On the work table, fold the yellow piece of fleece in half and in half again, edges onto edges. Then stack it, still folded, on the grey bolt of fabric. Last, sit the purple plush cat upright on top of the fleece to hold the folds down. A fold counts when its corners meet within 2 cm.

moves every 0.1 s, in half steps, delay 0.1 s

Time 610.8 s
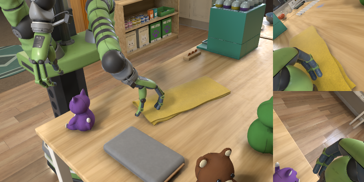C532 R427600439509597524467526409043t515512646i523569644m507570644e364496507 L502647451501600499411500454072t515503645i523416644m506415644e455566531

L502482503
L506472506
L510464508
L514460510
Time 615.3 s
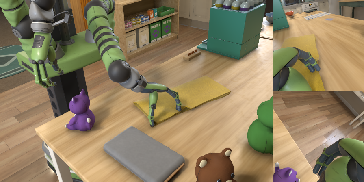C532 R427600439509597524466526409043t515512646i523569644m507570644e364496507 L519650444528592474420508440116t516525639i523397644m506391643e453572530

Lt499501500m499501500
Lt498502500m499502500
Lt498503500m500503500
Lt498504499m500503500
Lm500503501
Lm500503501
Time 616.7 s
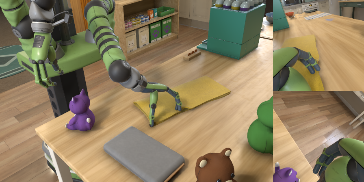C532 R427600439509597524467526409043t515512646i523569644m507570644e364496507 L519649444528592474420508440118t514529640i523397644m506397643e453571530

Lt500498500
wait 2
Lt500498501
hold
Lt500497501m500502500
hold
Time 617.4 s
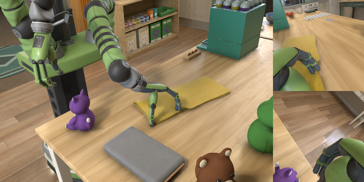C532 R427600439509597524466526409043t515512646i523569644m507570644e364496507 L519649444528592474420508440113t515525641i523397644m506397644e453571530

Lt500497501
Lt499497501
hold
Lt499497501
Lt499497501
Lt499497501
Lt499497501
L498492504t500491502i500505500m500506500
L496472505t500489504i500510500m500511500
L485454507504502502500t500486501i500512500m500512500
L470444512511504507500t500490500i500512500m500512500
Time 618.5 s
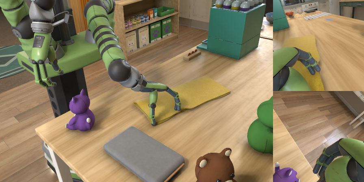C532 R427600439509597524466526409043t515512646i523569644m507570644e364496507 L519648444528593475420508440097t515516644i523404644m506404644e452569530

L448448516520508513500i500505500m500505500
L430460520527512516500t500494500i500505500m500505500
L426470521529514517500t500494502m500501500
L432478519527514516500t500487504i499511499m500506499
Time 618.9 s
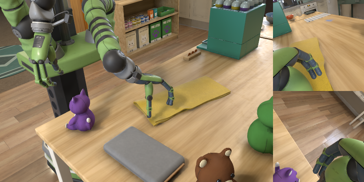C532 R427600439509597524467526409043t515512646i523569644m507570644e364496507 L510640446521596484417509445080t515508645i523413644m506413644e450563532

L448484516520510513500t500503498i500502500m500502500
L470490512t500501497
Lt500500498i500503500m500503500
Lt500505497i500498500m500499500
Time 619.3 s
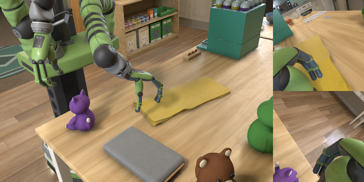C532 R427600439509597524467526409043t515512646i523569644m507570644e364496507 L502638449514599493413509451074t515505645i523417644m506416644e449562532

Lt500502499i500498500m500499500
Lm500498500
Lt500497500i500499500
Lt500497500
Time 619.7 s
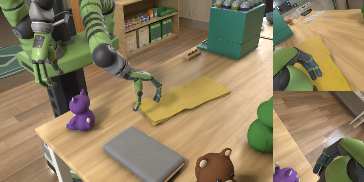C532 R427600439509597524467526409043t515512646i523569644m507570644e364496507 L501638449513599494413508451076t515507644i523416644m506415644e449562532

L502500503t500494502i500505500m500503500
L510514505502498499500t500499500i500500501m500501500
L520530509503498501500t500499500i500499500m500499500
L524548508m500498500
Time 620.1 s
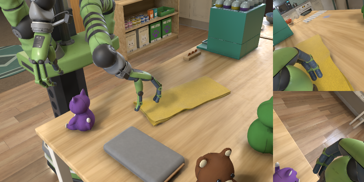C532 R427600439509597524467526409043t515512646i523569644m507570644e364496507 L502639449514599494414509450071t515503645i523417644m506417644e450564531

L521554508m500499500
L513552506501500502500
L506542506
L503526505
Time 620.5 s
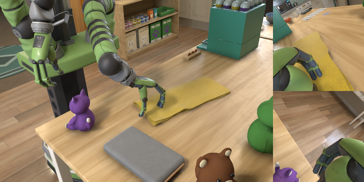C532 R427600439509597524467526409043t515512646i523569644m507570644e364496507 L505648450513599496414509450072t515502644i523416644m506415644e452569530

hold
L499504503t500501500
hold
hold
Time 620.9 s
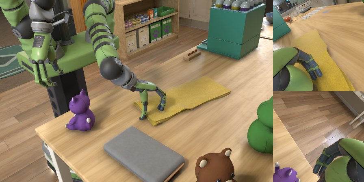C532 R427600439509597524467526409043t515512646i523569644m507570644e364496507 L506650450513599496414509450072t515503644i523416644m506416643e452570530

hold
Lt500495501i500505500m500505501
Lt500490501i500511500m500510500
L499502503t500488501i500512500m500512500
Lt500488501i500512500m500512500
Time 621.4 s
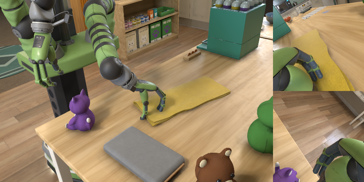C532 R427600439509597524467526409043t515512646i523569644m507570644e364496507 L506650450513599496414509450061t515497645i523422644m506421644e452570530

Lt500488501i500512500m500512500
Lt500488501i500512500m500512500
Lt500488500i500513500m500498500
Lt500488500i500513500
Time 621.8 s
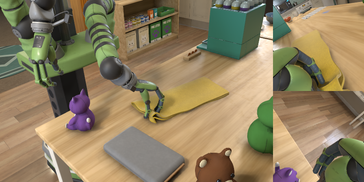C532 R427600439509597524467526409043t515512646i523569644m507570644e364496507 L506650450513599496414509450031t515482647i523437644m506433644e452570530

Lt499489499i500507499
Lt500492501i499508497m500506500
Lt501481499i497515493m500513498
Lt502471497i496521491m499517497
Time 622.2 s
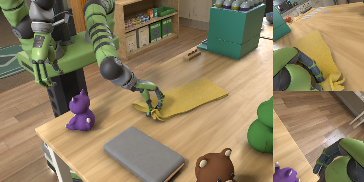C532 R427600439509597524467526409043t515512646i523569644m507570644e364496507 L506650450513599496414509450019t515472647i524443644m506432643e452570530

Lt502472496
Lt502472496i497519493m500509498
Li497520492m500507498
Lt502472496m500507498
Lt502473496i497519492
Lt502474496i497518493
L499500503t502475496
L499482503498500504500t501476497m500506499
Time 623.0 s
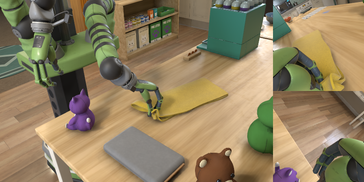C532 R427600439509597524467526409043t515512646i523569644m507570644e364496507 L506650450513599496414509450008t515468647i523447643m506444642e452570530

L499458503494502509500t501477497i497517494
L500428504493502511500t501478498i498516494m500505499
L501406506492502514500t501480498i498515495
L500402504t501482498i498513495m500504499
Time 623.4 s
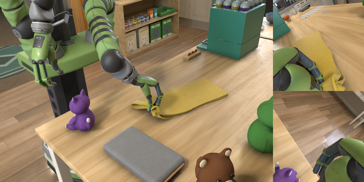C532 R427600439509597524467526409043t515512646i523569644m507570644e364496507 L506641450508599492413503450008t515469647i524448644m506444642e453561532

L501406502t501484498i497512495
L499432503t501485498i498511495m500503499
Lt501486499i498510496
Lt501488500i498509497m500502500
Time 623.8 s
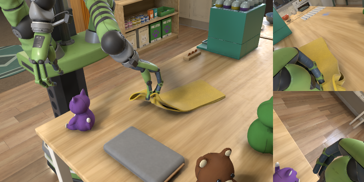C532 R427600439509597524467526409043t515512646i523569644m507570644e364496507 L505629450505599491413500451009t515470646i524449644m506444643e454554534

Lt500490500i498508497
Lt500491500
Li499508497
Lt501490499
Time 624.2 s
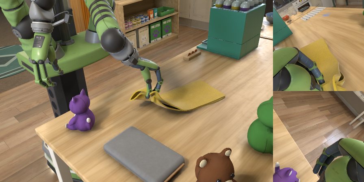C532 R427600439509597524467526409043t515512646i523569644m507570644e364496507 L505629450505599491413501451009t515471647i524448644m506444643e454554534

Lt501489499
Li498508497
hold
Lt500491500i498507498m500501500
Lt500493500i498506498
hold
Lt501494500
hold
Li499506498
hold
L509492506
L529480517502500503500
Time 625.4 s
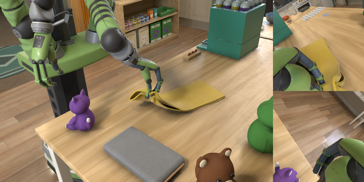C532 R427600439509597524467526409043t515512646i523569644m507570644e364496507 L506629450505599491413501451010t515471646i523448645m506444644e454554534

L557468530505502504500
L583456542508502505500
L600454551510504505500
L609460557511504507500
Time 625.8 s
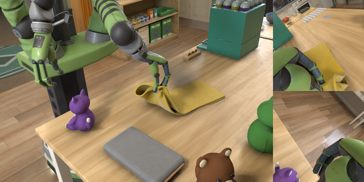C532 R427600439509597524467526409043t515512646i523569644m507570644e364496507 L517623456503600495412500452010t515471646i523448645m506444644e460550536

L615474560510504508500i499505498
L616496562504502510500
L616518562497502511500
L612540562494500513500
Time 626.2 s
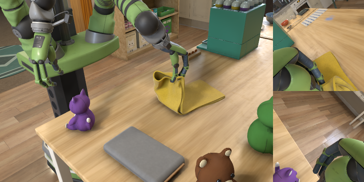C532 R427600439509597524467526409043t515512646i523569644m507570644e364496507 L535621465498600499412497453010t514471646i523448645m506444644e471546540

L608556560492500514500
L603566556492500514500
L601572555491500515500
L594572552492500514500i499506498
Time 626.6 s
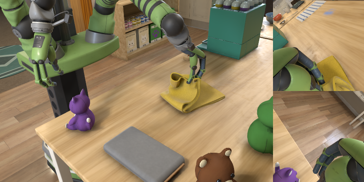C532 R427600439509597524467526409043t515512646i523569644m507570644e364496507 L552631474489599495412488454010t514471646i523448645m506444644e483546543

L587570549491500513500t501493500
L569562539493500511500
L551548529
L528530518496500505500
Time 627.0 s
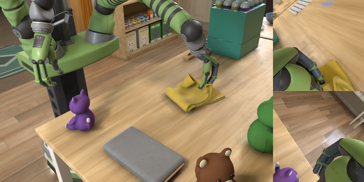C532 R427600439509597524467526409043t515512646i523569644m507570644e364496507 L564642480483598491413480454010t515472646i524449645m506444644e494551546

hold
L503504505
Li499505498
hold
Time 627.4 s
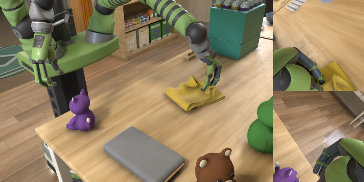C532 R427600439509597524467526409043t515512646i523569644m507570644e364496507 L565644481482598490414479454010t515472646i524448645m506444644e495552547

hold
L502498503
L503496505t500497500i499501498m500498500
L506496506t500508500i500491499m500490500
L506494506t500518500i500481499m500484500
L507494507t500520500i500480500m500485500
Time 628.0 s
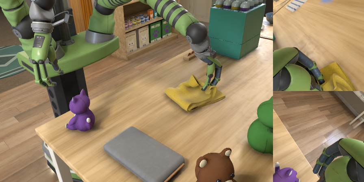C532 R427600439509597524467526409043t515512646i523569644m507570644e364496507 L566644481482598490414479454019t514475646i523443644m506439644e496552547

L509494506
L513494509502500496500
L519492512505500492500t500501500i500499500
L523488514506500487500
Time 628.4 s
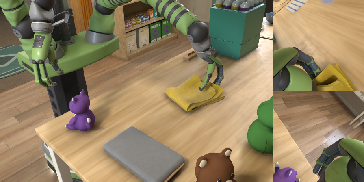C532 R427600439509597524466526409043t515512646i523569644m507570644e364496507 L568643482482598491413480454051t514492646i523426644m506426644e496552547

L524484516508500483500
L524476516511500479500
L521468515511500479500
L517454513510500482500
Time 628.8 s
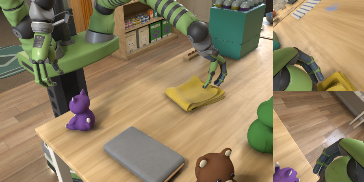C532 R427600439509597524466526409043t515512646i523569644m507570644e364496507 L572641485492600496412491453051t514492646i523426644m506426644e494552546

L514440510508500486500
L510426508505500490500
L505420504
L502438503
